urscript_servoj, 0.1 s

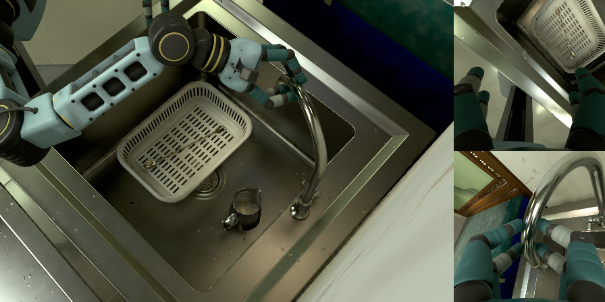R joints 113 67 -88 91 -114 58 -10, 655 -403 550, 89 -8 -44, -38 -67 -64, 12, tips 19 -13 129, 19 16 130, -19 15 129, -19 -13 129. L joints 110 1 -86 80 -71 98 -9, 404 -80 402, 0 0 -100, 0 -100 0, 112, tips 19 66 131, 19 -66 131, -19 -66 131, -19 66 131. Torso joints 501. Camera 516 -862 1263, 3 42 -91, 100 -3 2
servoj([1.9665, 1.1729, -1.5311, 1.5876, -1.9859, 1.0064, -0.1753]) # right
rq_move(227) # right
set_thumb([0.019, -0.013, 0.129]) # right
set_index([0.019, 0.016, 0.130]) # right
set_middle([-0.019, 0.015, 0.129]) # right
set_ring([-0.019, -0.013, 0.129]) # right
servoj([1.9238, 0.0236, -1.4949, 1.3975, -1.2352, 1.7083, -0.1591]) # left
rq_move(0) # left
set_thumb([0.019, 0.066, 0.131]) # left
set_index([0.019, -0.066, 0.131]) # left
set_middle([-0.019, -0.066, 0.131]) # left
set_ring([-0.019, 0.066, 0.131]) # left
set_torso([0.501])

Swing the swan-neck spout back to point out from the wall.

servoj([1.9655, 1.2126, -1.5169, 1.6036, -1.9185, 0.9854, -0.2558]) # right
rq_move(255) # right
set_thumb([0.019, -0.004, 0.125]) # right
set_index([0.019, -0.005, 0.121]) # right
set_middle([-0.019, -0.003, 0.121]) # right
set_ring([-0.019, 0.004, 0.121]) # right
servoj([1.9242, 0.0255, -1.4944, 1.4008, -1.2351, 1.7079, -0.1577]) # left
